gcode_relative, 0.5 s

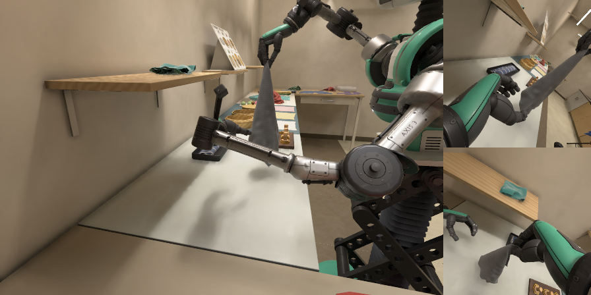R 459 -13 401, 6 18 -98, 100 6 7, 0, tips 14 41 125, 20 50 126, 4 47 125, -12 47 122, -28 49 109. L 494 169 211, -53 -79 -31, -83 56 0, 47, tips 15 -16 125, 21 -78 125, 4 -78 125, -13 -78 121, -27 -80 109. Base. Camera 288 868 406, 34 -88 -33, -93 -36 0

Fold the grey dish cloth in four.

T1 G91 G1 X-1.2 Y-3.0 Z0.0 A-0.2 B-0.4 C14.2 S0.6
T2 G91 G1 X0.0 Y0.0 Z0.0 A0.0 B0.0 C0.0 S46.9
